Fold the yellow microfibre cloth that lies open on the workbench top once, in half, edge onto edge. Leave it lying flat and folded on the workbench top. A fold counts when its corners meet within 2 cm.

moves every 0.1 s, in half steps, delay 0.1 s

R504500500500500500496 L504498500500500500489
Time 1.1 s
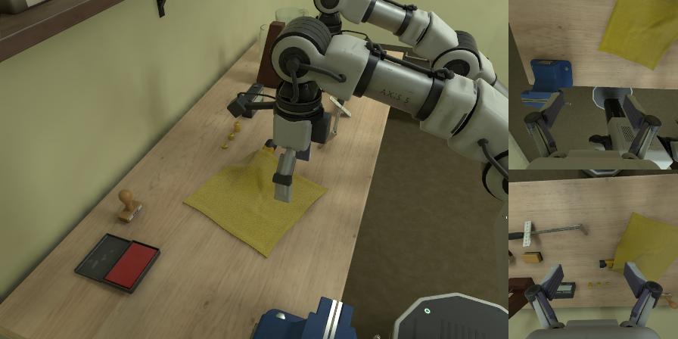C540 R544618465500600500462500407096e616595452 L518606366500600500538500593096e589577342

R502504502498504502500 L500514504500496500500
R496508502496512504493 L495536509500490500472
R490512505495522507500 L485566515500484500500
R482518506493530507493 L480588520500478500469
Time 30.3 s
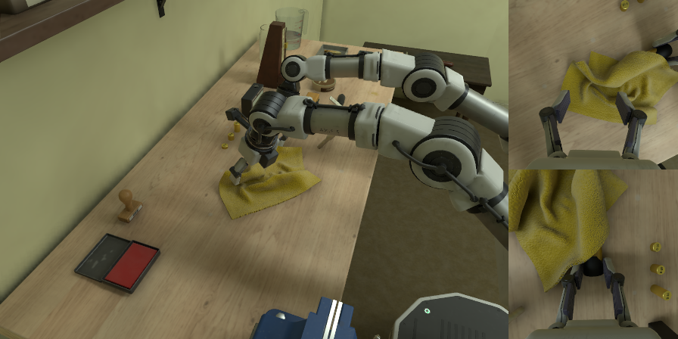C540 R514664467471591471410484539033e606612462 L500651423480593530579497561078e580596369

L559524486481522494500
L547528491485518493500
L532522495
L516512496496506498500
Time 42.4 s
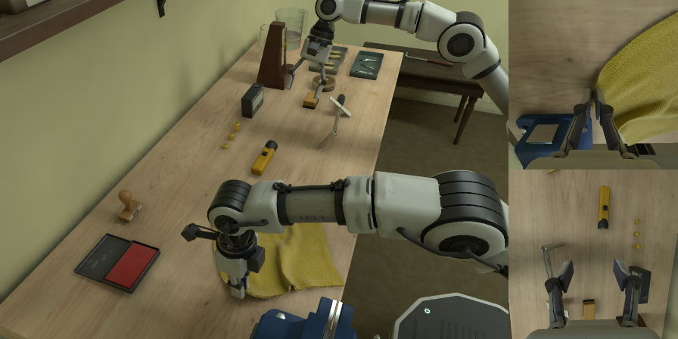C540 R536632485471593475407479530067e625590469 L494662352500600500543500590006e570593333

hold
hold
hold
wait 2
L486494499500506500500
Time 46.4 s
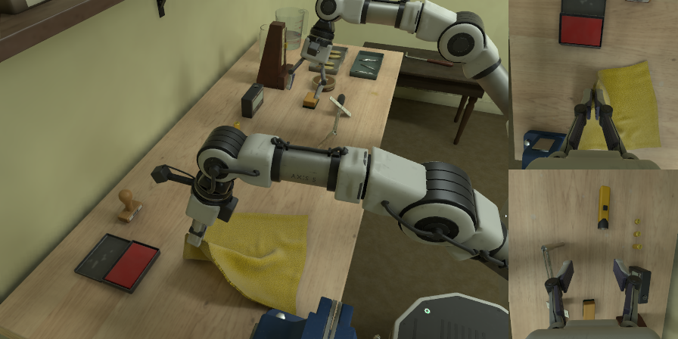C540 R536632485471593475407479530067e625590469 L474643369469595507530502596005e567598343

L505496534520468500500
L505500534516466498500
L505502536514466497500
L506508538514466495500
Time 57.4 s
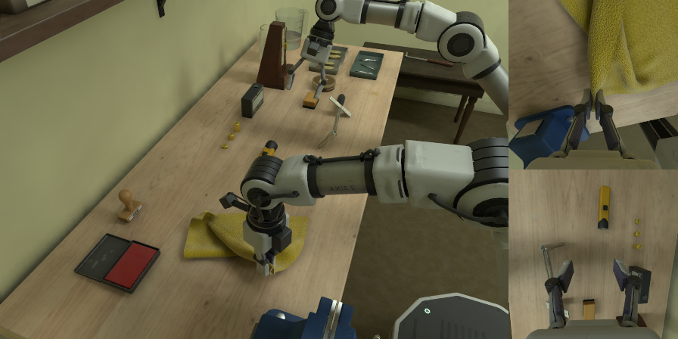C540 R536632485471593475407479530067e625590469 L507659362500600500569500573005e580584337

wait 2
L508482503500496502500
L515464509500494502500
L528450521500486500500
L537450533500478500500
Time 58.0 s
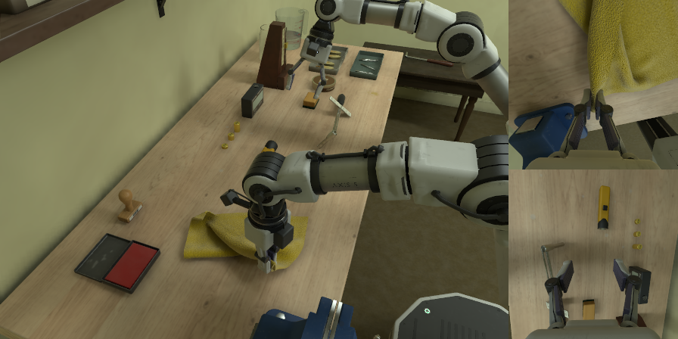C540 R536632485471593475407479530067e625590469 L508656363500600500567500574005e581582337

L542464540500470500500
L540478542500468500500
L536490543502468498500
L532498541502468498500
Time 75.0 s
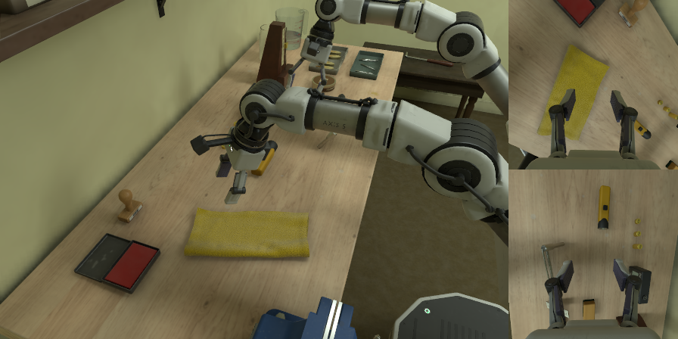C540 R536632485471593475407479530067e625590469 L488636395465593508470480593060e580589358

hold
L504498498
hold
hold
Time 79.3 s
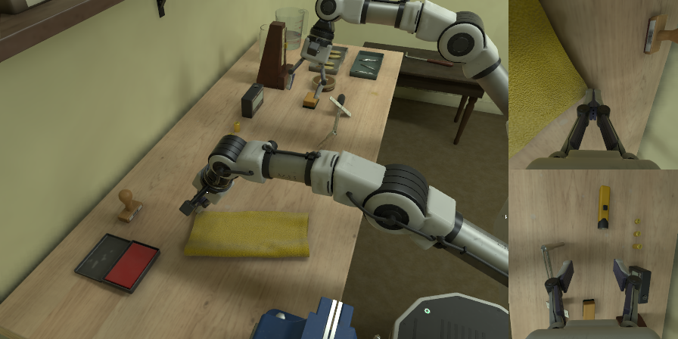C540 R536632485471593475407479530067e625590469 L469666410460588526427452549000e563616364

L504504498
L504504498
L504504498
L504498498
L504498498
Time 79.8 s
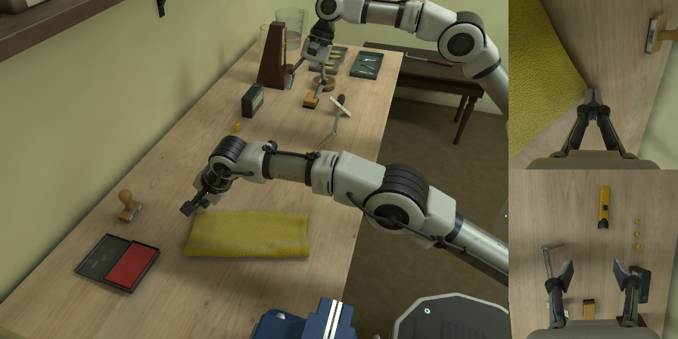C540 R536632485471592475407479530067e625590469 L469666410460588526427452549000e563616364

hold
hold
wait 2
L506500497
L510500497
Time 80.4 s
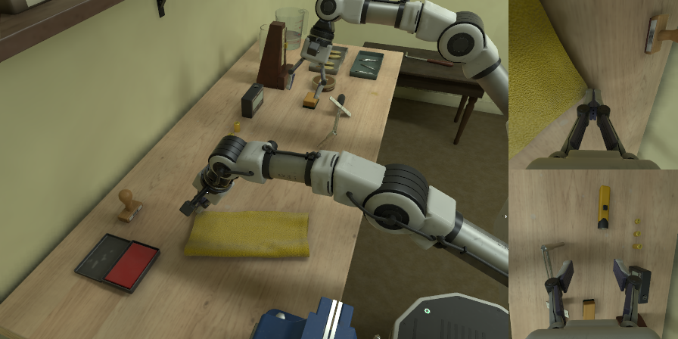C540 R536632485471593475407479530067e625590469 L469666410460588526427452549000e563616364

L512500497
L512498499
L510496499
L508490499
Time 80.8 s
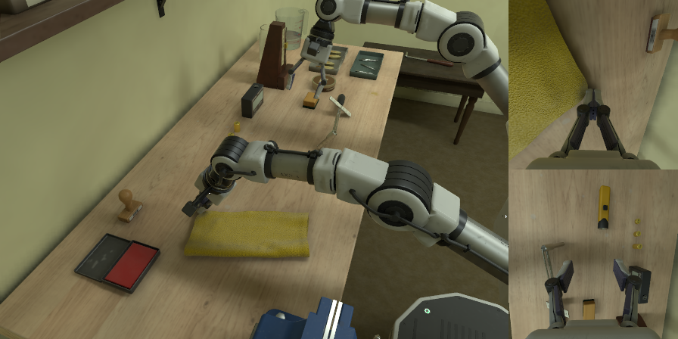C540 R536632485471593475407479530067e625590469 L470666410460588526427452549000e564614363

L506482497
L508470497
L514456497
L518446496
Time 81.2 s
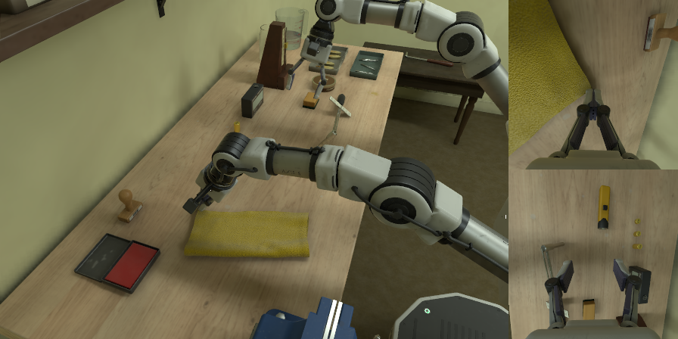C540 R536632485471593475407479530067e625590469 L471663410460588526427452549000e565612363

L516460496
L508482497
hold
hold
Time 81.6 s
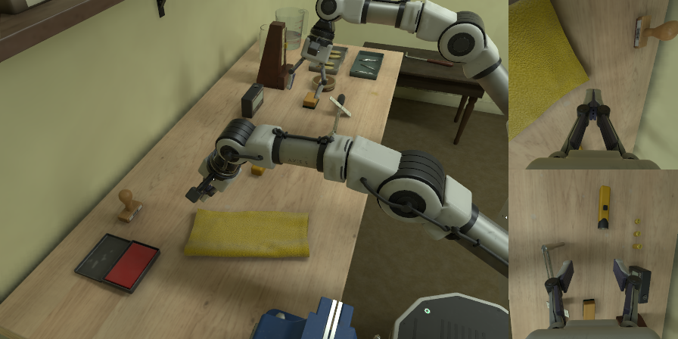C540 R536632485471592475407479530067e625590469 L473656410460588526427452549000e567608363

hold
L516484494498502500510
L525468488496504498524
L542448480492508497500
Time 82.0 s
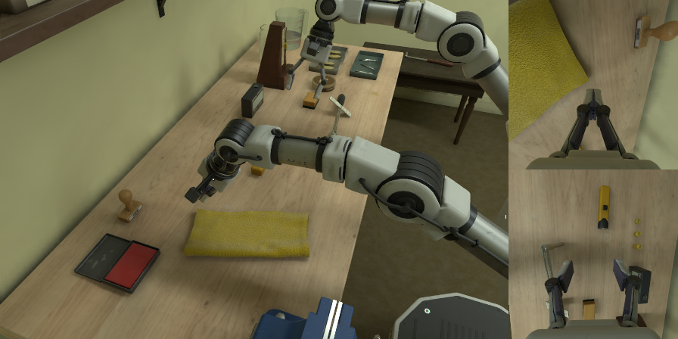C540 R536632485471593475407479530067e625590469 L472656410460588526427452549000e567608363

L552438473487510495529
L561432466485512493500
L565434462485514491519
L568438457485516489500
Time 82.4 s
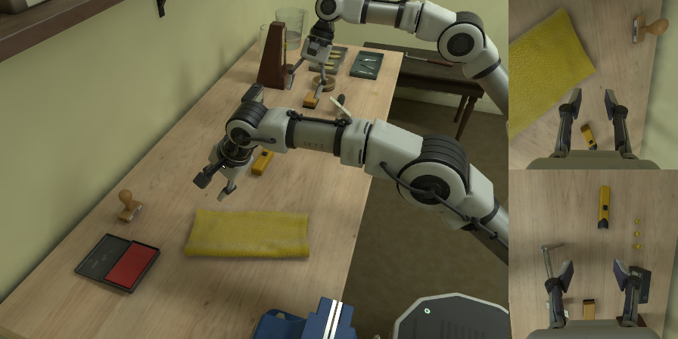C540 R536632485471593475407479530067e625590469 L480647406463590523429457556040e574597360

L566446457485516487509
L555458464487514489500
L539472472491510491500
L523486484
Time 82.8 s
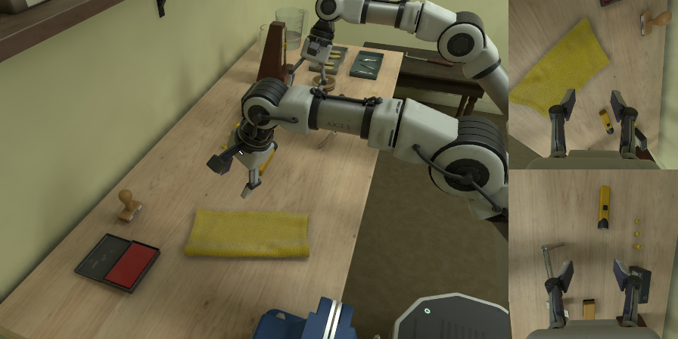C540 R536632485471593475407479530067e625590469 L493635398472594517434468568060e581588356

L511494493498502496500
hold
hold
hold
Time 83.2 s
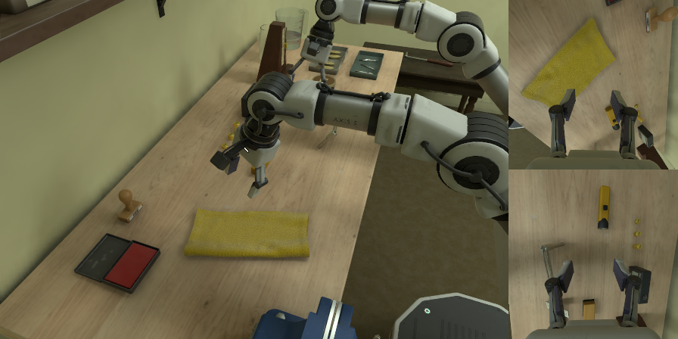C540 R536632485471593475407479530067e625590469 L496633396475595516435471570060e582586356

hold
hold
hold
hold
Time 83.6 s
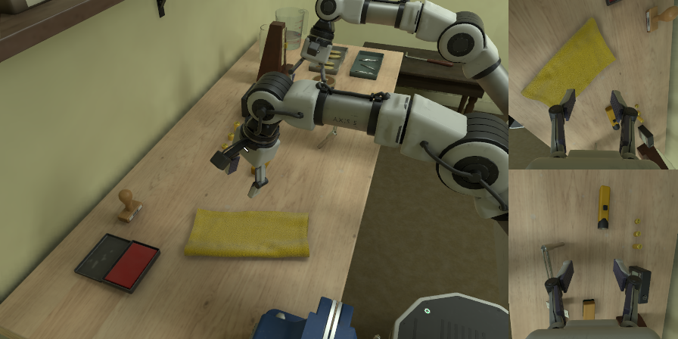C540 R536632485471593475407479530067e625590469 L496633396475596516434471570060e582586356

hold
hold
hold
hold
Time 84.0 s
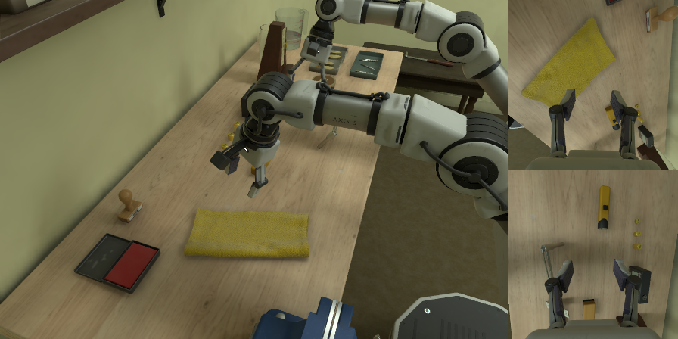C540 R536632485471593475407479530067e625590469 L496633396475596516434471570060e582586356

done
